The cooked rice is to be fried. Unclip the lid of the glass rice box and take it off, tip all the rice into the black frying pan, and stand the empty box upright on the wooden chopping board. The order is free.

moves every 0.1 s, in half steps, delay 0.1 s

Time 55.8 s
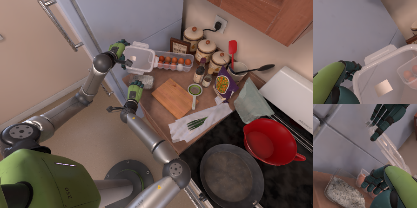C563 R456682364506582557510443581048t515515624i521578625m504578625r488580622l473582609e504638253 L448647395507591540483541410096t515517621i521386620m504390623r488393621l472395602e383676349

R502514557e466542522
R504512539e476538513
R505504514
hold
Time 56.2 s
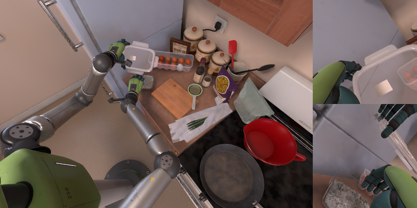C563 R455685376507583555510445583049t515515624i521579625m504579625r488580622l473582609e497643259 L448647395508591540483541410096t515517621i521386620m504390623r488393621l472395602e383676349

Lt499494501i498514504m501502500
R500502500t500502500i500498500m500498500r500498500l500498500
R501512504t500503500m500499500r500496500l500496500e494522500
R501526510t501515498i500492499m500496499r500494500l500494500e487544498 Li499512504
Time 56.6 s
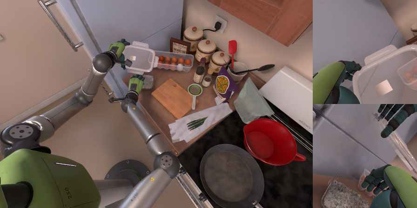C563 R456685376507583555510444582049t515515624i521579625m504579625r488579622l473581609e497644259 L448647395508591540483541410096t514517620i521387620m504390622r488393621l472395602e383676349

R502534511t500503500i500497500m500496500r500497500l500497500e483552496
R502536511t500504500i500496500m500494500r500495500l500495500e480552496
R503534513t499501501i500497501r500495500l500495500e480542499
R503534513i500496500m500495500r500495500e483528502
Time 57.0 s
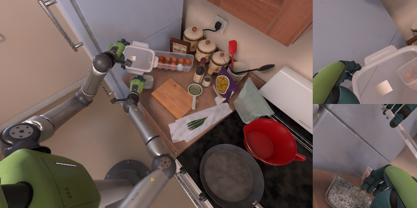C563 R456691378507583555510444582037t515522624i521574625m504574625r488574622l473576609e494654258 L448647395508591540483541410096t514517620i521387620m504390622r488393621l472395602e383676349

R501524507t500504500i500495500m500495500r500495500l500495500
Rt500504500i500495500m500495500r500495500l500495500
Rt500505500i500495500m500495500r500495500l500495500
Ri500495500m500495500r500495500l500495500
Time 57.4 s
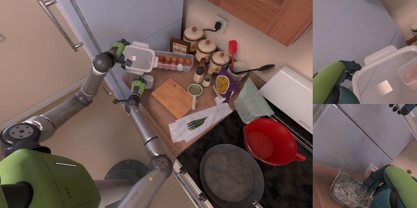C563 R457696380507583556510444582027t515526624i521568625m504568625r488568622l472569609e492658258 L448647395508591540483541410096t514517620i521387620m504390622r488393621l472395602e383676349

Rt500504500i500495500m500495500r500495500l500495500
Rt500504500i500495500m500495500r500495500l500495500
Rt500505500i500495500m500495500r500495500l500495500
Rt500505500i500495500m500495500r500495500l501500500
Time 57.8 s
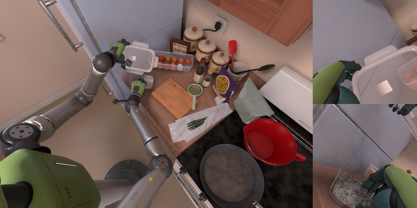C563 R457696380507583556510444582016t515531625i521562625m504562625r488562622l472564609e492658258 L448647395508591540483541410096t514517620i521387620m504390622r488393621l472395602e383676349

Rt500505500i500495500m500495500r500495500l500501500
Rt500505500i500495500m500495500r500495500 Lt501493502i499513505m500502501
Rt500505500i500494500m500495500r500494500
Rt500501500i500494500m500495500r500499499
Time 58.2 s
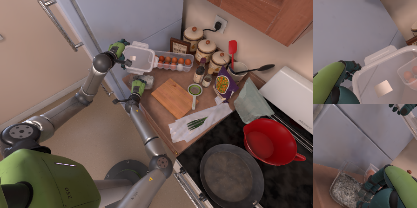C563 R457696380507583556510444582005t515536625i521556626m504556625r488556622l473564609e492658258 L448647395508591540483541410096t514517620i521387620m504390622r488393621l472395602e383676349

Rt501510497i500494498m500498499r500497498l500499500
Rt503526488i499485493m500495496r500495498l500498499
Rt506540477i498477487m501492494r501495498l500497499
Rt506542475i498478488m501490494r501494497
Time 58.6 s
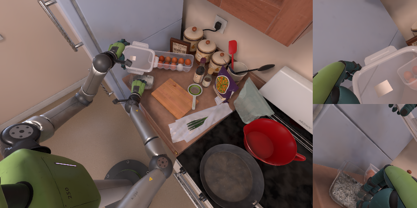C563 R457696380507583555510444582001t515538625i521554626m504554625r487555622l472563609e492657258 L448647395508591540483541410096t515517620i521386620m504390623r488393621l472395602e383676349

Rm501489494r501492497
Rr501493497
Ri499477488
Rr501493497 Lt499493501i500513504
